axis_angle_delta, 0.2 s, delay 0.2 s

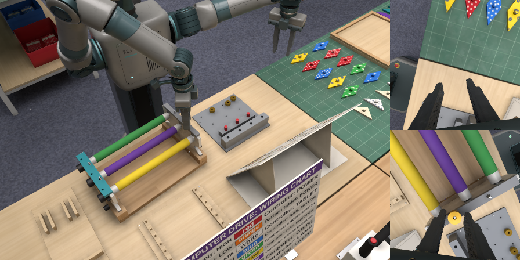R 502 1 1026, 0 0 -100, -86 51 0, 35. L 397 499 1059, 0 0 -100, 87 50 0, 45. Base. Camera 1224 -318 1902, -58 28 -76, 49 87 -6

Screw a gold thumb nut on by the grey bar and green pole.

right position: 0.0 0.0 1.2; rotation: -0.02 0.02 1.00 5.7
left position: 0.0 0.0 0.0; rotation: 0.99 -0.05 -0.10 0.1
base: 0.0 0.0 0.0
